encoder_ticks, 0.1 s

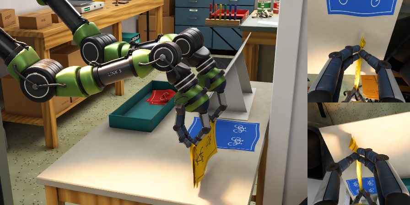R joints -10 40 70 -9 -70 -167, 749 -116 144, 0 0 -100, -100 5 0, 0, tips 0 -9 145, 12 4 146, -12 3 147. L joints -14 43 63 -8 -67 -169, 759 67 142, 0 0 -100, 100 -5 0, 0, tips 0 9 146, 12 -4 147, -12 -3 147. Torso joints 615. Base. Camera 1006 -1127 621, -32 89 -34, 94 33 -1
1930,2500,2840,1945,1250,153,0,0,-9,145,12,4,146,-12,3,147,1888,2537,2770,1958,1286,130,0,0,9,146,12,-4,147,-12,-3,147,615,0,0,2048

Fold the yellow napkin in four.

1925,2463,2883,1937,1253,156,0,0,-3,143,12,0,145,-12,-2,144,1886,2501,2815,1959,1284,133,0,0,2,143,12,1,144,-12,3,145,615,0,0,2048
